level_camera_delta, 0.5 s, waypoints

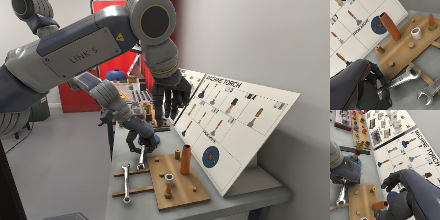R 6 146 378, -1 100 0, 42 0 91, 47, tips 15 16 125, 24 78 126, 6 78 126, -10 40 66, -22 39 59. L -66 316 466, 0 100 0, -100 0 -9, 1, tips 18 -35 107, 19 -57 108, 6 -45 63, -10 -43 56, -22 -42 51. Base. Camera 328, 1 32 95, 100 -4 0

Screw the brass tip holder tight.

R500500500500500500501t500500500i500500500m500500500r500500500l500500500 L500503500500500500499t501492495i500505497m500500500r500500500l500500500 B500500500
